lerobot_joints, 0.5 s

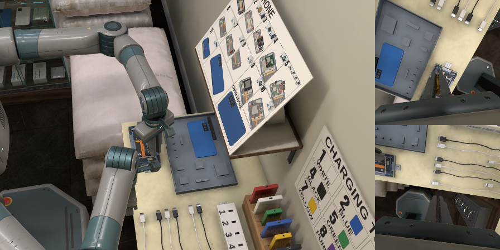R joints 92 58 -83 128 -85 96 -110, 472 -286 112, 0 0 -100, 0 -100 0, 8. L joints 85 8 -84 89 85 -95 23, 588 -60 61, 0 0 -100, -85 -53 0, 10. Torso joints 629. Base. Camera 474 -846 1219, 17 59 -79, 98 -21 5
{"right_j1.pos": 91.8, "right_j2.pos": 58.4, "right_j3.pos": -83.4, "right_j4.pos": 127.9, "right_j5.pos": -84.5, "right_j6.pos": 95.7, "right_j7.pos": -110.0, "right_grip.pos": 6, "left_j1.pos": 85.3, "left_j2.pos": 8.1, "left_j3.pos": -83.7, "left_j4.pos": 89.2, "left_j5.pos": 85.1, "left_j6.pos": -95.4, "left_j7.pos": 22.9, "left_grip.pos": 8, "t1.pos": 628.9, "forward.pos": 0.0, "left.pos": 0.0, "turn_left.pos": 0.0}

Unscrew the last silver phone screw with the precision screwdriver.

{"right_j1.pos": 91.5, "right_j2.pos": 58.4, "right_j3.pos": -83.6, "right_j4.pos": 128.0, "right_j5.pos": -84.9, "right_j6.pos": 95.5, "right_j7.pos": -110.1, "right_grip.pos": 7, "left_j1.pos": 86.0, "left_j2.pos": 8.1, "left_j3.pos": -85.2, "left_j4.pos": 89.5, "left_j5.pos": 85.7, "left_j6.pos": -94.1, "left_j7.pos": -51.1, "left_grip.pos": 0, "t1.pos": 631.7, "forward.pos": 0.1, "left.pos": 0.0, "turn_left.pos": 0.0}
